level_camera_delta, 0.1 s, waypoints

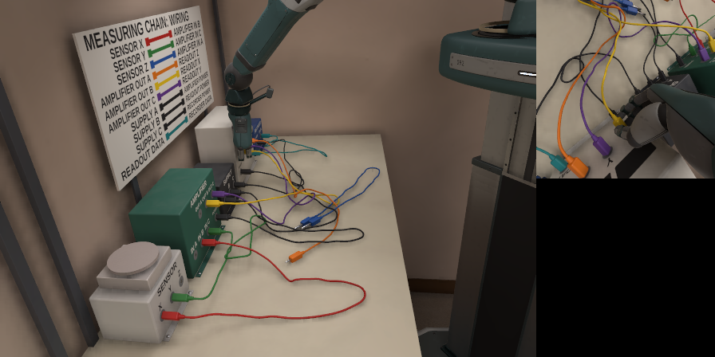R -108 450 1128, -9 75 66, -7 65 -75, 8, tips 15 38 122, 24 61 125, 5 60 124. Base. Camera 567, -4 44 90, 100 9 0

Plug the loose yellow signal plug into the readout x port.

R498499502500500499492t501528486i496484494m501484492 B500500500
